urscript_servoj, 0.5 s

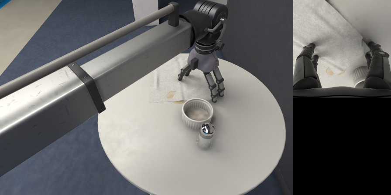R joints -42 236 230 -1 -90 91, 761 623 14, 1 -1 -100, 66 -76 2, 126, tips 18 -76 146, 18 74 146, -18 74 146, -18 -77 145. Torso joints 680. Camera 629 147 492, -9 67 -74, 99 2 -10
servoj([-0.7244, 0.236, 0.230, -0.0201, -1.5700, 1.5807])
rq_move(0)
set_thumb([0.018, -0.076, 0.146])
set_index([0.018, 0.074, 0.146])
set_middle([-0.018, 0.074, 0.146])
set_ring([-0.018, -0.077, 0.145])
set_torso([0.680])

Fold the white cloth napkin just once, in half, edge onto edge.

servoj([-0.7183, 0.236, 0.230, -0.0284, -1.5706, 1.5744])
rq_move(1)
set_thumb([0.018, -0.074, 0.147])
set_ring([-0.018, -0.072, 0.148])
